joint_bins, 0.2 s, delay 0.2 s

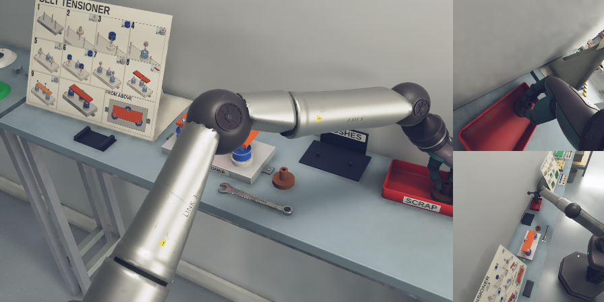R joints 2 61 -48 54 22 46 34, 697 -324 915, 0 0 -100, 44 -90 0, 10, tips 15 33 124, 24 56 125, 6 59 125, -10 43 56, -22 42 51. Torso joints 606. Base. Camera -139 -352 1641, 64 42 -64, 51 -86 -6

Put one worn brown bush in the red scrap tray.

128 128 128 128 128 128 128 0 128 123 129 129 128 128 128 131 130 128 128 128 128 128 128 128 128 128 128
